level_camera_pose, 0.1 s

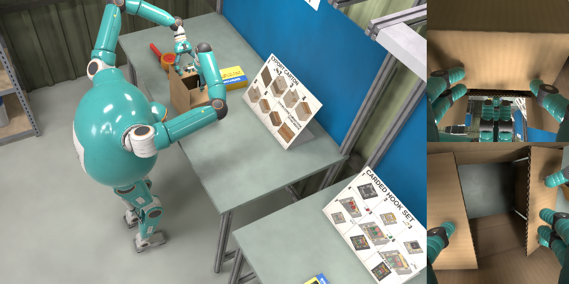R -7 1336 1461, -13 96 24, -44 -27 86, 103, tips 0 -62 145, 12 58 147, -12 58 147. L -47 1346 1538, 30 75 -59, 89 0 45, 78, tips 0 48 145, 12 -47 146, -12 -47 146. Base. Camera 1571, 5 78 62, 100 -6 0
R498834615487596524456473586103t500500500i500500500m500500500 L488837635530575441589500545078t500500500i500500500m500500500 B500500500

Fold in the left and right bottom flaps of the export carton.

R497839617494599512455486588085t500508501 L489838633530576443589500546078i500500501
